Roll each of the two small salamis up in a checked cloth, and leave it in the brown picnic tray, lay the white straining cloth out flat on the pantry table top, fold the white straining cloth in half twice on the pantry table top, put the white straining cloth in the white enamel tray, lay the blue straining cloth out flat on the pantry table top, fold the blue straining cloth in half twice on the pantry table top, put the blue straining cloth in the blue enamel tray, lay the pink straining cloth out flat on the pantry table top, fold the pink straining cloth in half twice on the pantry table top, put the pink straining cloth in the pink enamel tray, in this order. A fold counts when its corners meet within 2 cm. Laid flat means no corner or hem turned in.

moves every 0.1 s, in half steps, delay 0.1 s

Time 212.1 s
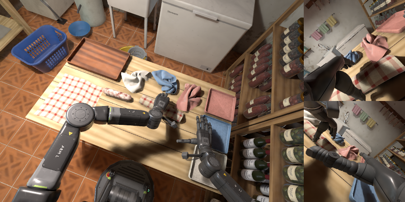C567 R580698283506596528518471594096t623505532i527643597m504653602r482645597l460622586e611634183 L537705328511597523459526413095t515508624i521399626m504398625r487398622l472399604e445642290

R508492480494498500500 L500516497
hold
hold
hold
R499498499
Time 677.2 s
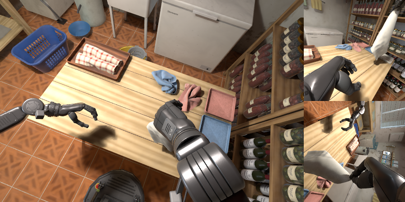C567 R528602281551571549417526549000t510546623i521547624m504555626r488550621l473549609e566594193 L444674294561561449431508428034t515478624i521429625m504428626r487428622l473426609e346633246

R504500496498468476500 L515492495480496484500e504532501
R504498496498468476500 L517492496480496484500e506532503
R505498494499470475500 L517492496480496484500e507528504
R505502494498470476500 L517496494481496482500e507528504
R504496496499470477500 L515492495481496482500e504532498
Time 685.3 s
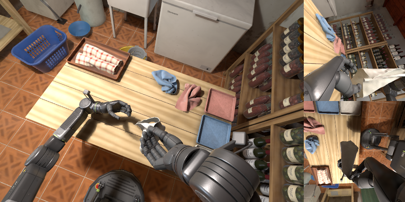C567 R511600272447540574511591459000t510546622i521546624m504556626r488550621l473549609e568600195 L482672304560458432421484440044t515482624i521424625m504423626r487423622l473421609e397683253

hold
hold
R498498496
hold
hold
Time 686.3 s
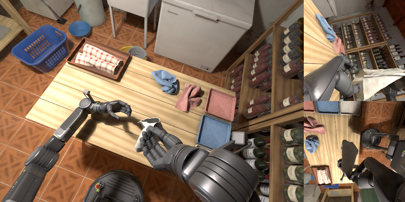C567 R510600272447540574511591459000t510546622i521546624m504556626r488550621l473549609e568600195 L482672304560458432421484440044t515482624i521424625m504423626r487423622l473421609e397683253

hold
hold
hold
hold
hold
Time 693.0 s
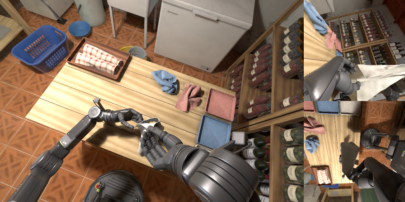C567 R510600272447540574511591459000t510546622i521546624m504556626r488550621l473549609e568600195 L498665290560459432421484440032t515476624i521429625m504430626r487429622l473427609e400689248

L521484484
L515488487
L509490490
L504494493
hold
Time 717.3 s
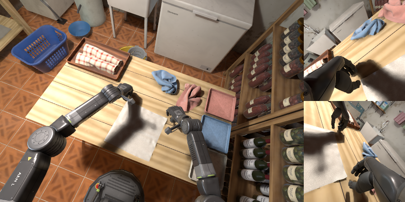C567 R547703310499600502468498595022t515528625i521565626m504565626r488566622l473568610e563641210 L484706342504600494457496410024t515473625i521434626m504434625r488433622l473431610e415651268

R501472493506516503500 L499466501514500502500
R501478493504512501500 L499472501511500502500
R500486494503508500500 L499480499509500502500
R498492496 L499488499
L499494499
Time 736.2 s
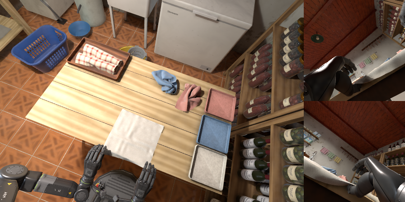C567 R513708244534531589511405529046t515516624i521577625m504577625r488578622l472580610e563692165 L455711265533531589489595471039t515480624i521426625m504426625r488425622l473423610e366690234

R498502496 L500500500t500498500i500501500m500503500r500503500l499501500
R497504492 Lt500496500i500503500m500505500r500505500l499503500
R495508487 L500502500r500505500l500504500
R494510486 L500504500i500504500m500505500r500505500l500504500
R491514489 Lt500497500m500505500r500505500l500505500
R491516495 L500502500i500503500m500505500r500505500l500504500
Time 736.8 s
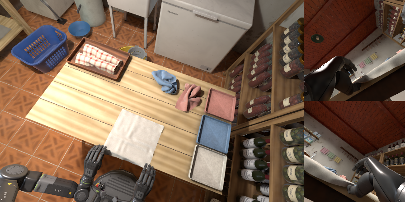C567 R512709242534531589511405529046t515516624i521577625m504577625r488578622l472580610e562693164 L455712265533531589489595471032t515477624i521429625m504431625r488430622l473427610e366690233

R492516500 L500502500t500497501i500503501m500505500r500505500l500505500
R492516503 L501504499t500497500i500503500m500505500r500505500l500505500
R490516507 Lt500497500i500504500m500505500r500505500l500506500
R489514512 Lt500495500i500505500m500505500r500505500l500506500
R489512515 Lm500505500r500505500l500506500
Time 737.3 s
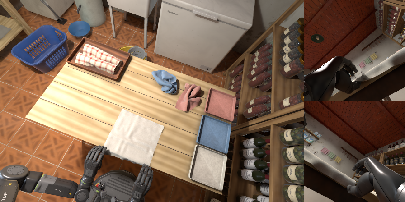C567 R509713242534531589511405529046t515516624i521577625m504577625r488578622l472580610e559695164 L455712265533531589489595471021t515473624i521434625m504439625r488438622l472435610e366690233

R489510515 Lt500496500i500504500m500505500r500505500l500506500
R489510515 Lt500495500i500505500m500505500r500505500l500506500
R489508515 Lt500494500i500505500m500505500r500505500l500506500
R489504517 Lt500494500i500505500m500505500r500506500l500506500
R491502519 Lt500493500i500505500m500505500r500506500l500506500
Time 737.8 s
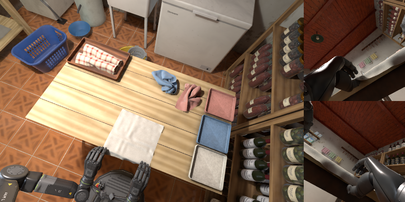C567 R506716245534531589511405529046t515516624i521577625m504577625r488578622l472580610e555697167 L455713264533531589489595471010t515469625i521441626m504446625r488446622l472444610e366690233

R492500514 Lt500492499i500505500m500505500r500505500l500505499
R496500510 Lt500491499i500506500m500504500
Lt500490499i500506500
R500500503 Lt500490499i500506499
Lt500488498i500505498
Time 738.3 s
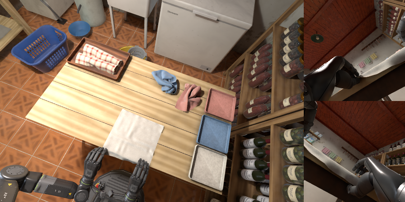C567 R504717248534531589511405529046t515516624i521577625m504577625r488578622l472580610e553698169 L455713264533531589489595471000t515465626i521448626m504452626r488453622l472451609e366690233

Lt501489497i499503499m500503498
Lt501482494i499507497m501505497
Lt502476491i498511496m501506497
Lt503474490i498512495m501507497
hold
L502500507501500501500i499512495
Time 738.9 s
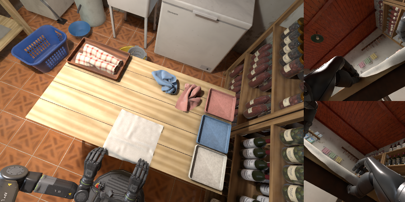C567 R504717248534531589511405529046t515516624i521577625m504577625r488578622l472580610e553698169 L455712264533531589489595471000t514463626i521450625m504452626r488453622l472451609e366690233

hold
hold
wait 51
R496500504500494500500e503494508
R489500506500488500500
R483500509500482500500
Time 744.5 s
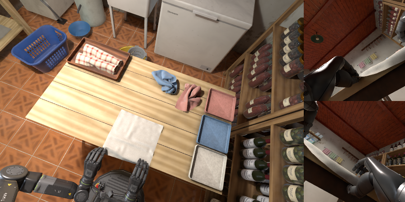C567 R503717249532531590510405529046t515516624i521577625m504577625r488578622l472580610e554698169 L455712264533531589488595471000t513462626i520450625m504453626r488453622l472451609e366690233

R479498511500476500500
R478498512500474500500
R476500511500476500500
R475500512500478500500
R474500514499480501500
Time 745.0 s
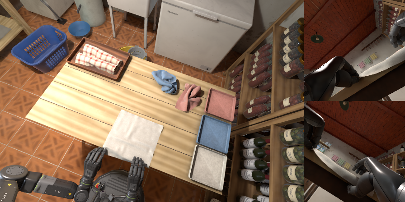C567 R497716251513531594504405530046t515516624i521577625m504577625r488578622l472580610e557695171 L455712264533531589488595471000t513462626i520450625m504453626r488453622l472451609e366690233

R474498514499480501500
R475498512500482500500
R482492508500486500500e506488517
R490482505500492500500
R501476501500498500500
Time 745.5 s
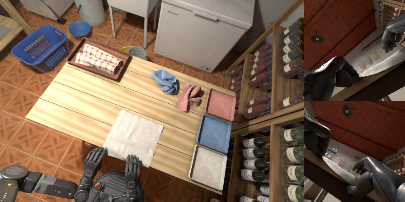C567 R490715253499531595500405531046t515516624i521577625m504577625r488578622l472580610e558693175 L455712264533531589488595471000t513462626i520450625m504453626r488453622l472451609e366690233

R510476498500504500500
R513482498
R511486500500504500500
Rt498505500
Rt498505500
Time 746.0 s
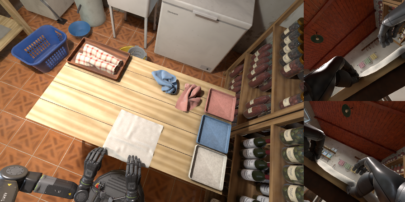C567 R492711252501531595500405531049t516513624i521577625m504577625r488578622l472580610e560691174 L455712264533531589488595471000t513462626i520450625m504453626r488453622l472451609e366690233

hold
Rt497506499
hold
hold
Rt497506500
hold
hold
hold
hold
Rt497506499
hold
hold
hold
hold
hold
hold
hold
hold
hold
Rt497506499
hold
hold
hold
hold
hold
hold
hold
Rt497505499
hold
hold
hold
hold
hold
hold
hold
hold
hold
Rt497505500
hold
hold
hold
hold
hold
hold
hold
Rt497504499
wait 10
Rt498504499
Rt498504500
hold
hold
R509500502503504500500
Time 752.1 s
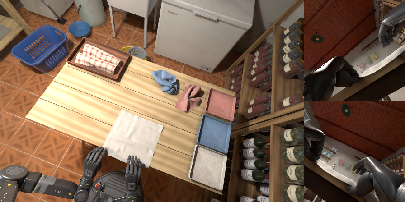C567 R492711252501532595501405532046t515516624i521577625m504577625r488578622l472580610e561691174 L455712264533531589488595471000t513462626i520450625m504453626r488453622l472451609e366690233

R514500497503506500500
R520500494500508500500
R524500492500510500500
R525500491500512500500
R524498492500512500500t499500499
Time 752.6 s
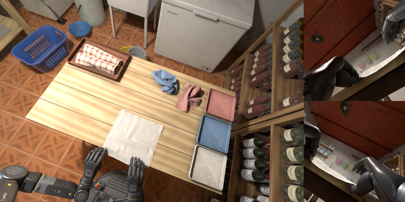C567 R496711250507531595503405531043t514519624i521577625m504577625r488578622l472580610e561691172 L455712264533531589488595471000t513462626i520450625m504453626r488453622l472451609e366690233

R524498492500512500500t501498500
R524500492500512500500t502497500
R524500492500514500500
R525498493500514500500t501498500e501500496
R525498493500514500500
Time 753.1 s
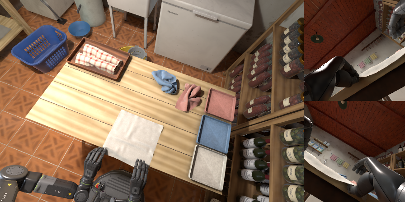C567 R502710248518531593506405530045t515517624i521577625m504577625r488578622l472580610e561692168 L455712264533531589488595471000t513462626i520450625m504453626r488453622l472451609e366690233

R522498493500512500500
R522500493500512500500
R525498493500512500500
R525498493499512499500
R524498495500514500500
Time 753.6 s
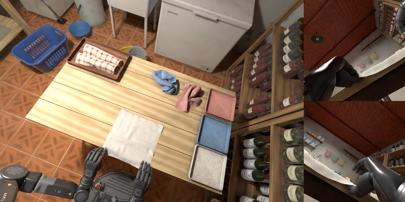C567 R508710245528531591509405529046t515517624i521577625m504577625r488578622l472580610e562692166 L455712264533531589488595471000t513462626i520450625m504453626r488453622l472451609e366690233

R517500496500510500500
R513500498500506500500
hold
R504500501500502500500
hold
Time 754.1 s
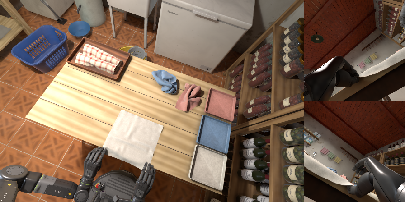C567 R512710244534531589511405528046t515517624i521577625m504577625r488578622l472580610e562693165 L455712264533531589488595471000t513462626i520450625m504453626r488453622l472451609e366690233

R500500503
hold
hold
hold
hold
R502500504
hold
hold
R500500503
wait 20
R500502500t500505500i500495500m500496500r500495500l500497500
hold
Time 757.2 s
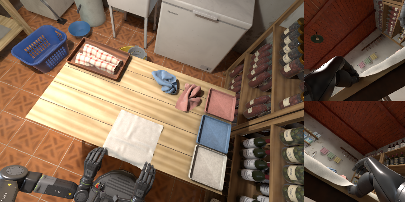C567 R512710244534530589511405528046t515517624i521577625m504577625r488578622l472580610e562693165 L455712264533531589488595471000t513462626i520450625m504453626r488453622l472451609e366690233

R499506499m500496500r500495500l500497500
R500508497t500504500i500495500m500496500r500495500l500497500
R500510497m500496500r500495500l500497500
R500508497t500503500i500496500m500496500r500495500l500496500
R499506499t500503500i500496500m500496500r500495500l500496500
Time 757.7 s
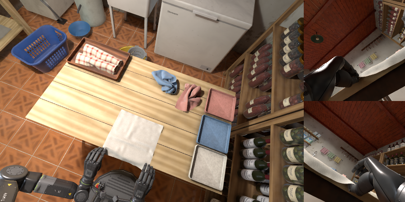C567 R512711243534531589511405528033t515523624i521570625m504571625r488570622l472575610e561693164 L455712264533531589488595471000t513462626i520450625m504453626r488453622l472451609e366690233

R500504500t500504500i500496500m500496500r500495500l500496500
Ri500496500m500496500r500495500l500496500
Rt500504500i500496500m500496500r500495500l500495500
Rt500504500i500496500m500496500r500495500l500495500
Rt500504500i500495500m500496500r500495500l500494500
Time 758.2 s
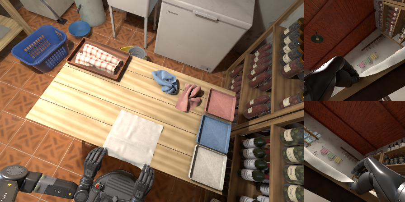C567 R511712242534530589511405528022t515527624i521564625m504565625r488562622l472569610e561694164 L455712264533531589488595471000t513462626i520450625m504453626r488453622l472451609e366690233

Rt500504500i500495500m500496500r500495500l500494500
Rt500504500i500495500m500496500r500495500l500494500
Rt500504500i500495500m500496500r500495500l500494500
Rt500504500i500495500m500496500r500495500l500494500
Rt500504500i500495500m500496500r500495500l500494500
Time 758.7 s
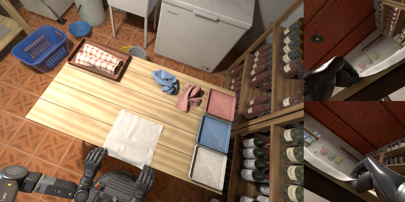C567 R511712242534531589511405528009t515533624i521557625m504558625r488555622l472560610e561694164 L455712264533531589488595471000t513462626i520450625m504453626r488453622l472451609e366690233

Rt500504500i500495500m500496500r500494500l500494499
Rt500504500i500495499m500496500l500494499
Rt500505500i500494499m500496500l500495500
Rt500505500m500496500
Rt500506500m500496500l500498500
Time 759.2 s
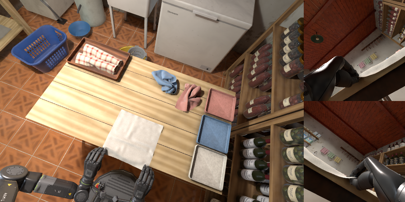C567 R512712242534530589511405528000t515538625i521551626m504552625r488547622l472551609e561694164 L455712264533531589488595471000t513462626i520450625m504453626r488453622l472451609e366690233

Rt500508499m500495500
Rt500506498m500499500
Rt501514495i499492497m500497498
R502498504497500500500t501521492i498487495m500495497 L503498508499500501500
R502490507492500503500t502523491i498487495 L503488511493500502500
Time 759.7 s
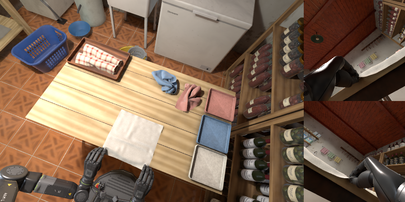C567 R511712242534530589511405528000t515539625i522551626m504550626r488547622l472549609e561694164 L455712264533531589488595471000t513462626i520450625m504453626r488453622l472451609e366690233

R503478508486500506500 L505476513485500505500
R505468513478500509500m501495497e521480506 L506464517479498508500
R508464515472500510500e524476509 L508460521475498509500e488474522
R508464518471500511500e522476509 L509464519472500510500e491472524
R508466518471500511500e517478511 L509466519471500511500
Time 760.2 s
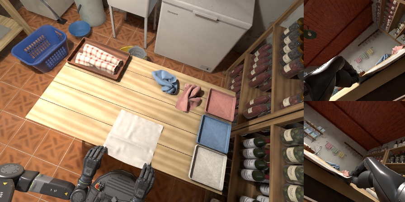C567 R512707245532545583516411542000t515541625i523550626m504549625r488547622l472549609e565690165 L456707266530546584483589458000t513461626i520450625m504453626r488453622l472451609e364686236

R508466521471500511500 L511468521471500511500
R509468522471500511500 L509468522471500511500
R511470521471500511500 L509470522471500511500
R511470524471500511500 L511470524471500511500
R512472525471500511500 L512472525471500511500
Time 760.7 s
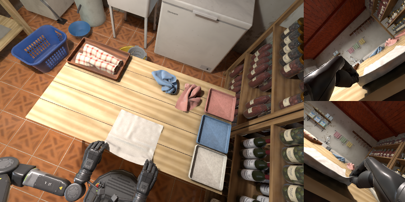C567 R514700249526568568525427564000t515541625i523551626m504550625r488547622l472549609e568685169 L458700271525568569476573436000t513461625i520450625m504453626r488453622l472451609e363680242

R511478526472500512500e511472532 L511476526471500511500
R512482528471500511500e510470534 L511482529471500511500
R513486531471500511500e507472534 L513486531471500511500
R514488532471500511500e506472532 L515488533471500511500
R514490532471500511500 L514490535471500511500
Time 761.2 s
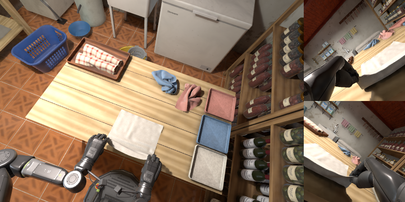C567 R517696256519586548531448580000t515541625i523551626m504550625r488547622l472549609e571678176 L461696277517585549469552420000t513461625i520450625m504453626r488453622l472451609e367674249

R514490532471500511500 L513490533471500511500
R514490532471500511500 L514490532471500511500
R514490532471500511500 L514490532471500511500e528470529
R514492532472500512500 L514492535471500511500e528472529
R513496533474500511500 L514496535472500510500e529478524
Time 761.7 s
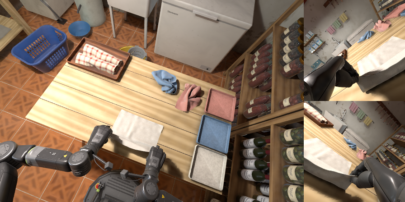C567 R520694263510597524535474590000t515541625i523551626m504550625r488547622l472549609e571672185 L464694285508596525466526410000t513461625i520450625m504452626r488453622l472451609e373667256

R514500532475500509500 L515502533476500508500e529486519
R515504533479500508500 L515502533479500508500
R515508533482500508500 L515506533480500506500
R515512533482500508500 L515510533480498506500
R514510535482500508500 L516512536482498508500
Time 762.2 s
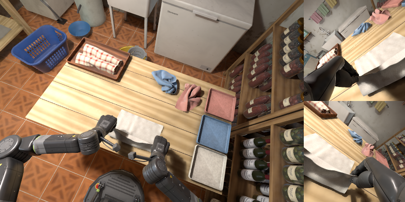C567 R524696271501600503536497593000t515541625i523551626m504550625r488547622l472549609e569668192 L468695294500600503464503407000t513460625i520450625m504452626r488453622l472451609e381663261

R516512536482500508500 L514514538482500508500
R514512535482500508500e484484529 L516514536480500506500
R515512533483500506500 L516514536482500505500
R514514532483500506500 L514516535485500505500
R514518532485500505500 L513518533486500506500
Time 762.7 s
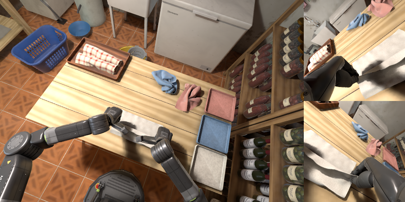C567 R527699280494599486535515592000t515541625i523551626m504550625r488547622l472549609e565665199 L472699303494599486465485407000t513460625i520450626m504452627r488453622l472451609e391661264

R514516529487500505500 L513516531487500505500
R511512524492500503500 L511512524492500503500
R506508514496500502500 L506508514496500502500
L500502506499500501500
L500498500
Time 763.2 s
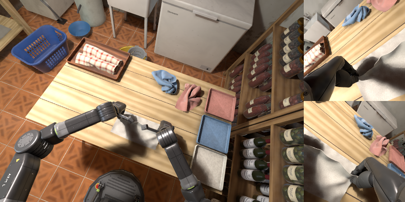C567 R530703287490597476534526590000t515541625i523551626m504550625r488547622l472549609e560663205 L475703310490597476466474410000t513460625i520450626m504452627r488453622l472451609e399660266

R500498497500500500500
hold
hold
hold
hold
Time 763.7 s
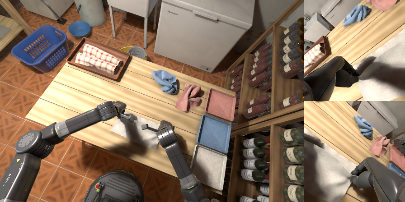C567 R530704287490597476534526590000t515541625i523551626m504550625r488547622l472549609e560663205 L475703310490597476466474410000t513460625i520450626m504452627r488453622l472451609e400660266

R498494496 L498496496
hold
hold
R500498497
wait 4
R500500503 L500500500
R502504507 L500504506499500501500
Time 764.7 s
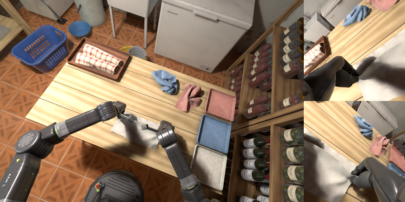C567 R530703287490597476534526590000t515541625i523551626m504550625r488547622l472549609e560663205 L475703310490597476466474410000t513460625i520450626m504452627r488453622l472451609e400660266

R502506510497500500500 L502508510497500500500
R502508513496500502500 L503508511497500500500
R502508515 L503508511497500500500
R504508517497500500500 L503508511
R505508515497500500500 L503508511499500501500
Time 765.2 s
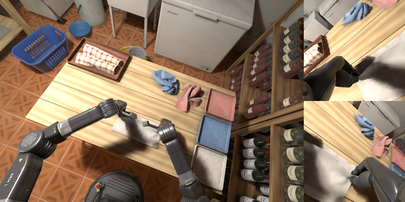C567 R531706290490596474534528590000t515541625i523551626m504550625r488547622l472549609e558663207 L475706313489596474466471410000t513460625i520450626m504452627r488453622l472451609e402660266

R503508514 L503508511497500503500
R503510514499500501500 L505508513
R502508515 L505508513497500500500
R503506511 L502506510
R500504506500500500500 L500504506
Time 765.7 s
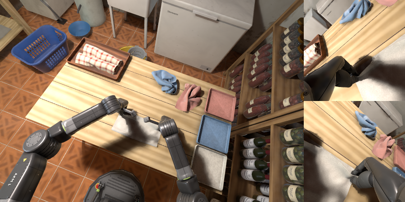C567 R532708295489595472534531589000t515541625i523551626m504550625r488547622l472549609e554662211 L477708317488595471467469411000t513460625i520450626m504452627r488453622l472451609e407660266

R499500501
hold
hold
hold
R500498500501500499500t502518493i497489496m500496498r500501500l500502500 L500498497503500500500t504480492i500510496m501504496r500499500l500498501
Rt501506497i498499499m500504499r499508500l499507501 L501498499504500498500t503493496i501500499m500496498r499492500l498493501
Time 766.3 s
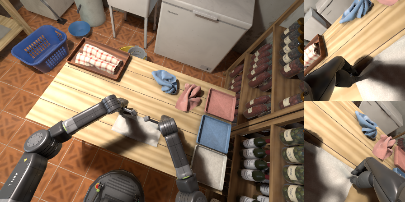C567 R532709295489595471534531589000t515541625i523551626m504550625r488547622l472549609e553662211 L477709317488595471467469411000t513460625i520450626m504452627r488453622l472451609e408660266

R500498500504500498500t500492499i499512501m500512500r500514501l499516501 L501498499504500498500t502507499i501489500m500484501r500487501l499484501
R500498500504500498500t501487500i500514500m500513500r500516500l500517500 L500496497504500498500t501512499i500488499m500484500r500484500
R499498499504500498500t501486500i500514499m500512500l501511499 Lt501514500i500486499m500487499
R499498499t500491500m500506500r500506499l501505499 Lt500508501i500492500m500495499r500493499l501494499
Rt500497500i500502499 L499498499i500497501l501497499
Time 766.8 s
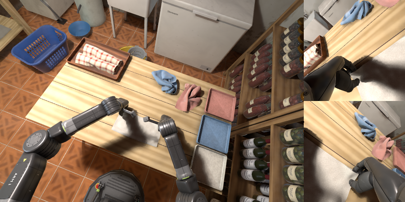C567 R532709296490596474534528590017t515531624i521563626m504563625r487563622l472566609e553663211 L477709317489596474466472410017t515469624i521438625m504435626r487437622l471435610e406660266

R500498497 Lr500499500
Rt500501500i500499500 Li500501500m500501500
hold
R501498501503500500500 L501498501504500498500
R502498507508500497500 L503498508508500497500
R505498513514500494500 L503500514514500494500
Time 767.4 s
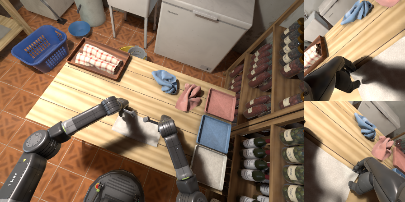C567 R532709296490596474534527590022t515528624i521565625m504565625r487565621l473568609e554663211 L477709317489596475466472410022t515472625i521435625m504435625r487434622l472432609e406660266

R508498518518500492500 L506498520518500492500
R511498524520500494500 L508500524520500494500
R512498525518500495500 L509498525517500494500
R512498522515500495500 L509498522514500494500e501498501
R511494521514502494500 L507492522514500494500
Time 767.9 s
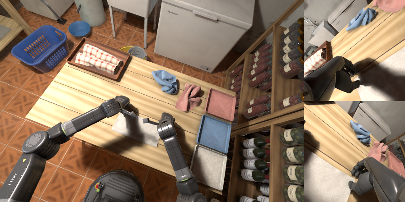C567 R535709302495599489535512593022t515528624i521565625m504565625r487566621l473568609e554664209 L479709324495599489465488407022t515472625i521435625m504435625r487434622l472432609e405662265

R506486514511502494500 L501484517513500495500
R503476506508500497500 L496476510508500497500
R503470500507500498500e511486500 L493470505507500498500
R504466498507500498500 L494468503507500498500
R504466498507500498500 L494466503507500498500
